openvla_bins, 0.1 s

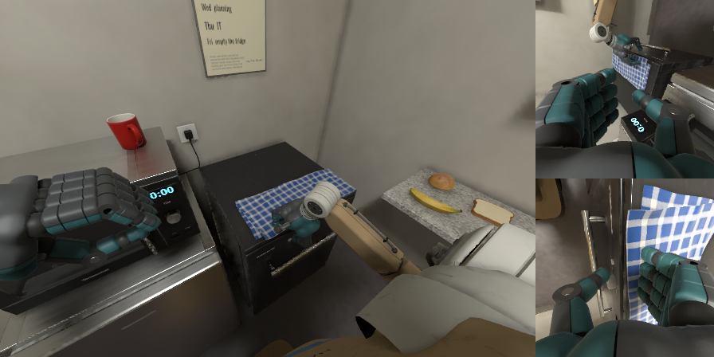R 88 188 701, -20 50 84, -48 -80 36, 54, tips 0 -42 180, 43 38 183, 14 38 183, -14 38 183, -43 38 183. L -236 74 326, 68 7 73, -39 88 27, 26, tips 0 27 180, 43 -24 183, 14 -24 183, -14 -24 183, -43 -24 183. Head -31 39. Camera 604, 0 -77 -63

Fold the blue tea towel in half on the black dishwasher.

125 129 127 128 128 128 89 128 128 128 128 128 128 128 128 128 128 128 128 128 128 128 128 128 128 128 128 128 43 128 128 128 128 128 128 128 128 128 128 128 128 128 128 128 128 128
